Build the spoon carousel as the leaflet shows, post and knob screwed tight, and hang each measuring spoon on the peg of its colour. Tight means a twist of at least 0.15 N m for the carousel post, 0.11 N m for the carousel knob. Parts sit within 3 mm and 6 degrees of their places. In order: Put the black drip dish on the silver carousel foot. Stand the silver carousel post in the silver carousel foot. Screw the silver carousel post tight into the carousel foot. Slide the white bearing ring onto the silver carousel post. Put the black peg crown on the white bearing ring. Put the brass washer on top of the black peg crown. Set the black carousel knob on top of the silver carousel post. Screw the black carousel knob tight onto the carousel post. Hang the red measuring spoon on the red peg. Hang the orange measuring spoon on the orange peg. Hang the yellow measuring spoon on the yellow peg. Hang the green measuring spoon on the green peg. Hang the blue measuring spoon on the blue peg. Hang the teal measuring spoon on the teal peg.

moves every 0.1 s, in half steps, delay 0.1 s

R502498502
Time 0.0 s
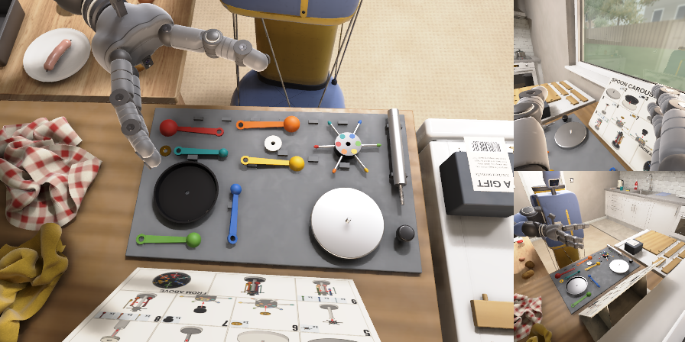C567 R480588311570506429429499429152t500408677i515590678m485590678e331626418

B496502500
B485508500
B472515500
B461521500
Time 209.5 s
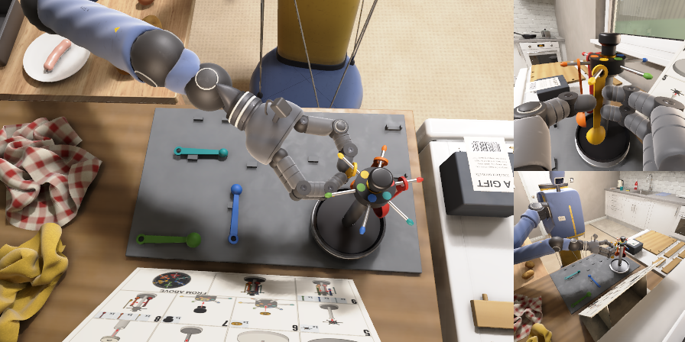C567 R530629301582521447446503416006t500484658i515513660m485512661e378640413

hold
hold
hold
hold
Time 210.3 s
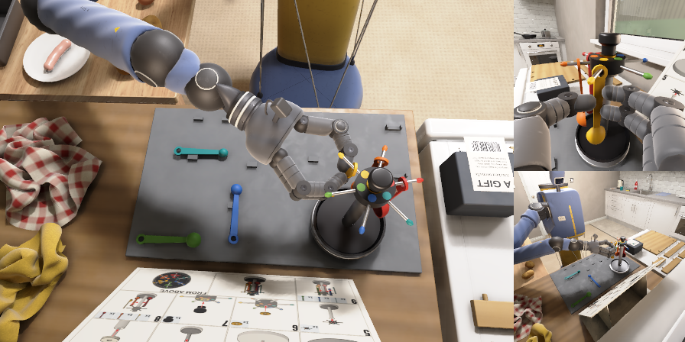C567 R530629301582521447446503416006t500484659i515512660m485512661e378640413

Rt500504498m500495497
Rt500506497
hold
hold
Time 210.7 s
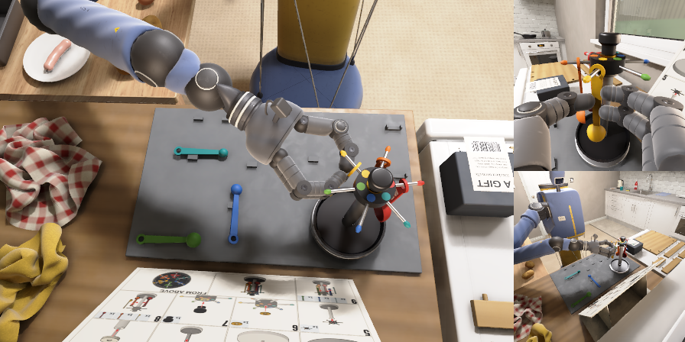C567 R530629301582521447446503416006t500482661i515511658m485510660e378640413

hold
hold
Rt500507496i500497500m500497499
hold
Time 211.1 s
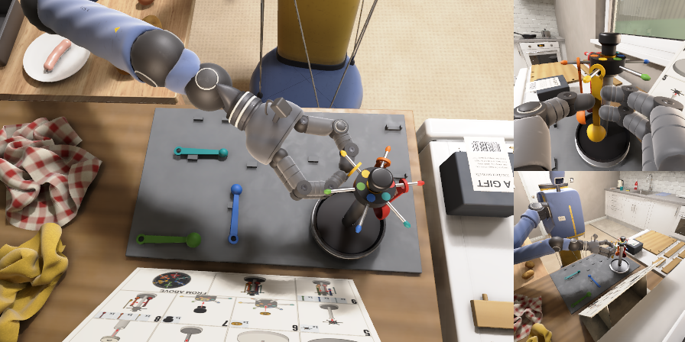C567 R530629301582521447446503416006t500482661i515511658m485510660e378640413

R500498504496500498500
R500498504494500497500
R500498504493500495500
R500500504491500495500
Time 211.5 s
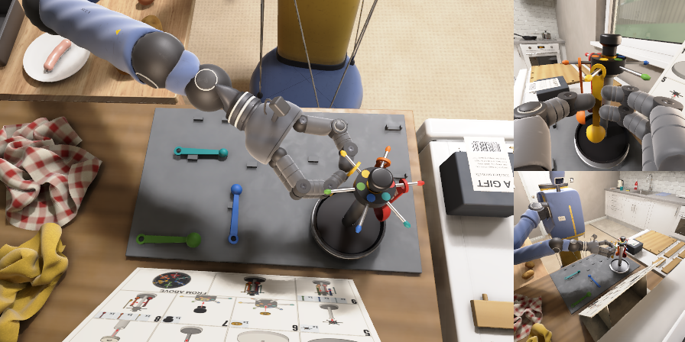C567 R530629301583518447446501416006t500483661i515511660m485511660e378642414

R500500504491500493500
R500498502493500495500t500507495i500496498
R502500502496500496500
hold
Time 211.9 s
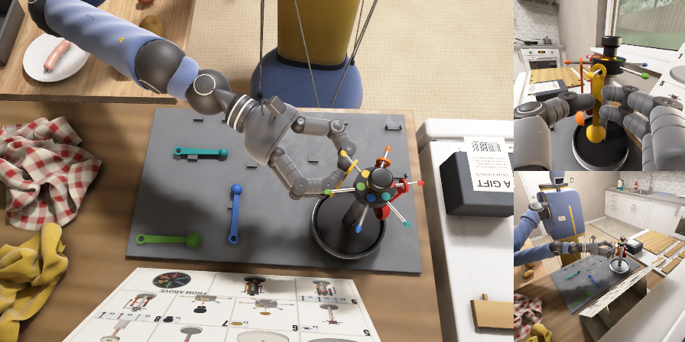C567 R530629301583512446446499416006t500483661i515512660m485511660e377646416

hold
hold
hold
hold
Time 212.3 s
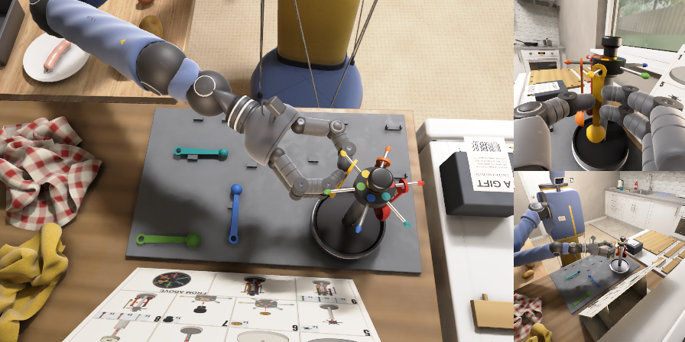C567 R530629301583511446446499416006t500483661i515512660m485511660e377647417

Rt500504497i500498499m500498499
R502496502502500500500t500501500i500499500m500499500
Rt500498500i500501500m500501500
Rt500497500i500503500m500503500
Rt500495500i500505500m500505500
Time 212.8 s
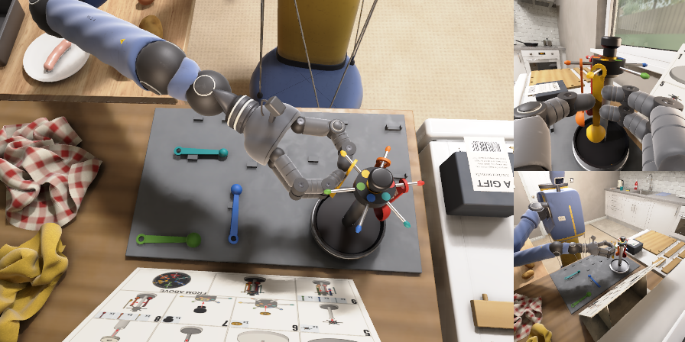C567 R530629301583511446446500416007t500482661i515512660m485511661e377647417

R502498502t500492499i500511500m500511500
Rt500495499i500509500
Rt500497499
Rt500500499
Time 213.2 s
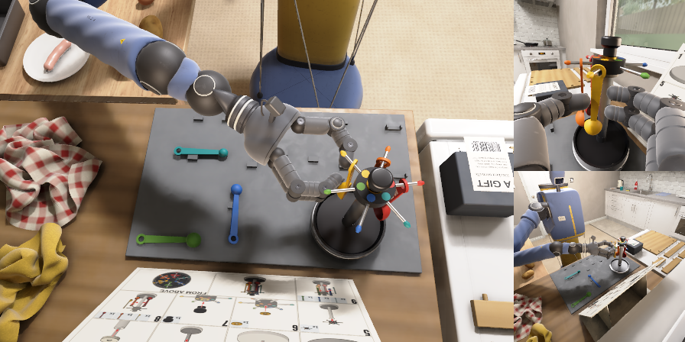C567 R530629301583511446446500416023t500475660i515521660m485520661e377647417

R500498504
R483498514
R464498522498500502500
R452496518500494502500e464484538
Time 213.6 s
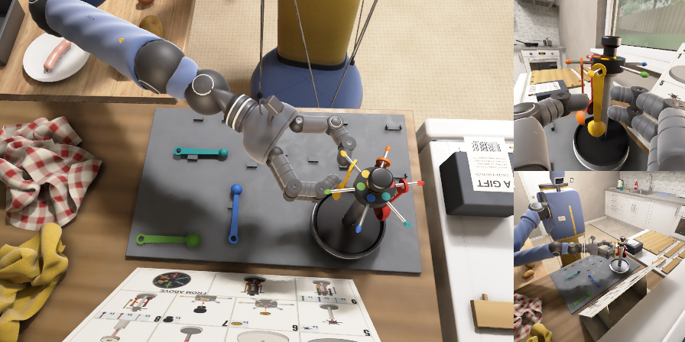C567 R527630303583511446445500416025t500475659i515523660m485523661e374646421

R446498504503488506500e471476527
R439502473507474511500e491464495
R431504445512460517500
R431504439514456519500
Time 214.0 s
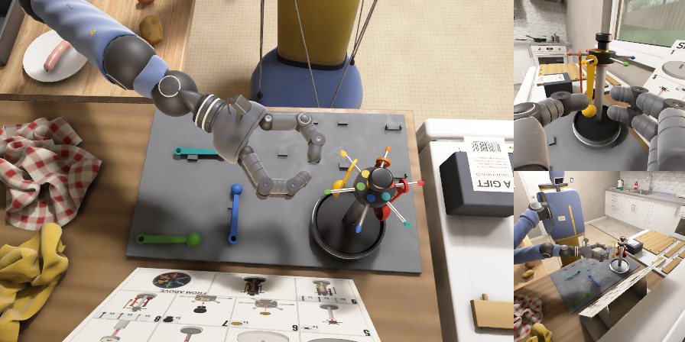C567 R516630303588516455454499411025t500475659i515523660m485523661e371642423

R434502449512460519500
R438502455510464519500
R441502460508470519500
R446506470507474523500
